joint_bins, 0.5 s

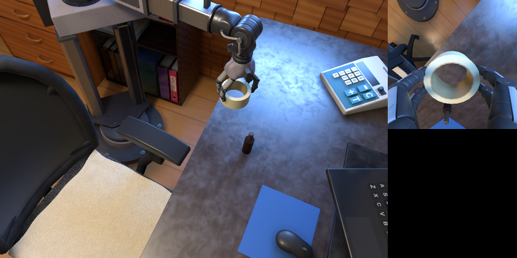R joints -36 86 86 0 -90 -54, 575 385 873, 0 0 -100, 0 100 0, 88, tips 19 -53 147, 18 51 147, -18 53 147, -18 -53 147. Torso joints 789. Camera 1171 -15 1684, -51 21 -83, 37 93 1

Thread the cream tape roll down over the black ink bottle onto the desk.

128 128 128 128 128 128 148 128 128 128 128 128 128 128 128 128 128 128 128 163
